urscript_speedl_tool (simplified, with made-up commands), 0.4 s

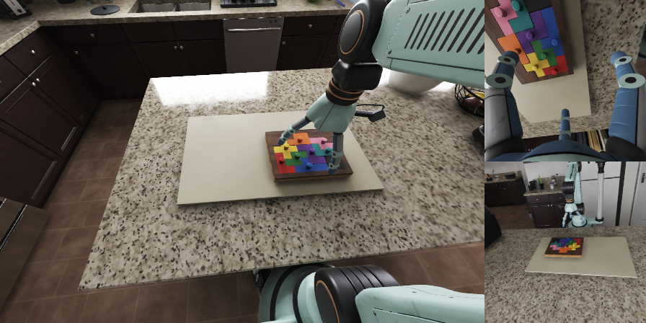R 189 350 279, 0 100 0, -63 0 -78, 142, tips 0 -82 147, 71 41 147, -71 41 147. Base. Camera 554, 0 84 54, 100 0 0

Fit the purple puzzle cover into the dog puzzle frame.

halt
